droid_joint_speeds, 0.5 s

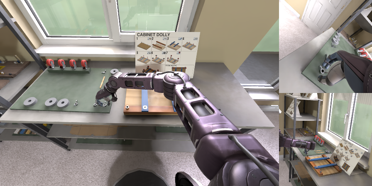R joints 76 16 -96 72 93 -41 -22, 541 75 25, 0 0 -100, 30 96 0, 28, tips 12 19 104, 19 59 105, 5 59 106, -8 34 55, -18 33 50. Torso joints 575. Base. Head -15 49. Camera 127 -21 553, 63 -17 -75, -26 -97 0

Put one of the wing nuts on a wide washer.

[-0.01, 0.00, 0.00, -0.01, 0.00, 0.00, -0.01, 0.78, 0.000, 0.011, 0.000, -0.001, -0.010, 0.000, 0.000, -0.012, -0.002, 0.000, 0.000, 0.000, 0.000, 0.000, 0.000, 0.000, 0.000, 0.000, 0.000, 0.00, 0.00]
